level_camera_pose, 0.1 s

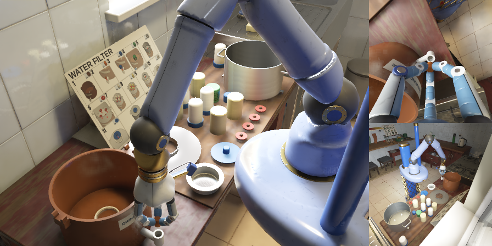R -70 677 507, 0 100 0, -1 0 -100, 10, tips 0 -14 146, 11 6 146, -11 6 146. Base. Camera 805, -1 62 79, 100 1 0
R482669377500600500499500400010t500500500i500500500m500500500 B500500500

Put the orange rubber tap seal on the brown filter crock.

R482673377499600500499500400000t499510495i489495494m513490491
